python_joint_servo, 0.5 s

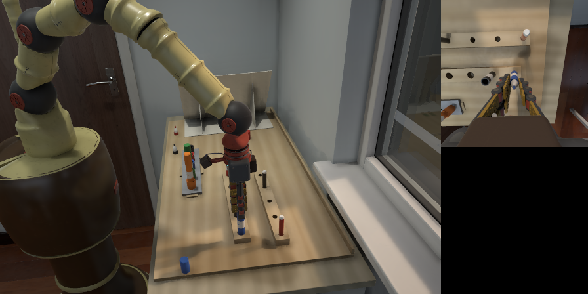R joints 28 32 30 74 0 44 -29, 613 -311 120, 1 0 -100, 0 -100 0, 20. Torso joints 274. Base. Camera 526 -1025 732, 6 87 -49, 99 -10 -7
arm.servo_j([0.494, 0.553, 0.524, 1.283, 0.007, 0.771, -0.500])
arm.gripper.move(0.020)
torso.move(0.274)
base.move(0.000, 0.000, 0.000)

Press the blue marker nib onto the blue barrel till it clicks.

arm.servo_j([0.493, 0.541, 0.523, 1.292, 0.004, 0.778, -0.496])
arm.gripper.move(0.010)
